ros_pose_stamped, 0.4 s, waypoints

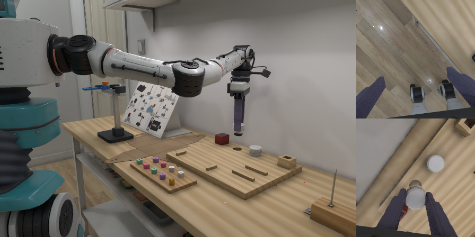R 180 -744 111, 0 0 -100, -89 45 0, 40. L 508 92 247, 0 0 -100, 0 -100 0, 128. Base. Camera -729 -469 359, 97 -5 -23, -6 -100 -1
right_pose: {position: {x: 0.1796, y: -0.7440, z: 0.1113}, orientation: {x: 0.524, y: -0.852, z: -0.002, w: 0.000}}
right_gripper: {position: 0.0403}
left_pose: {position: {x: 0.5081, y: 0.0921, z: 0.2468}, orientation: {x: 1.000, y: 0.000, z: 0.000, w: 0.000}}
left_gripper: {position: 0.1280}
base: {forward: 0.0000, left: 0.0000, turn_left: 0.000}

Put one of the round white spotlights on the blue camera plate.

right_pose: {position: {x: 0.2451, y: -0.6156, z: 0.1706}, orientation: {x: 0.689, y: -0.724, z: -0.001, w: 0.002}}
right_gripper: {position: 0.0305}
left_pose: {position: {x: 0.5081, y: 0.0922, z: 0.2466}, orientation: {x: 1.000, y: 0.000, z: 0.000, w: 0.000}}
